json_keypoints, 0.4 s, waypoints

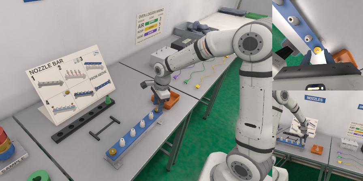R 475 -125 101, 0 0 -100, 81 -58 0, 44. Base. Camera 205 504 716, 43 -66 -61, -82 -57 4
{"arm": {"points": [474.2, -125.6, 220.7, 448.6, -107.0, 100.6, 500.5, -143.9, 100.7]}, "base": [0.0, 0.0, 0.000]}

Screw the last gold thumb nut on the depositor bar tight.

{"arm": {"points": [507.7, -126.7, 298.0, 471.5, -101.0, 177.8, 544.7, -153.0, 178.2]}, "base": [-0.1, 0.0, 0.000]}
